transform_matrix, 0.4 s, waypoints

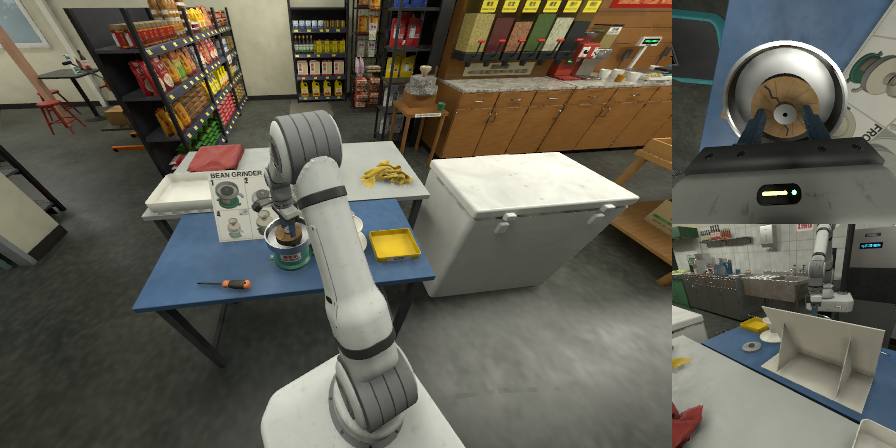R 620 -29 955, 0 0 -100, 98 17 0, 53. Camera -3 110 1558, 64 -35 -68, -48 -88 0
matrix: -0.173 0.985 -0.001 0.620 0.985 0.173 -0.001 -0.029 -0.001 -0.001 -1.000 0.955; gripper: 0.053

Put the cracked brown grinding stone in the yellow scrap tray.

matrix: -0.172 0.985 0.000 0.620 0.985 0.172 -0.001 -0.029 -0.001 0.000 -1.000 0.953; gripper: 0.013
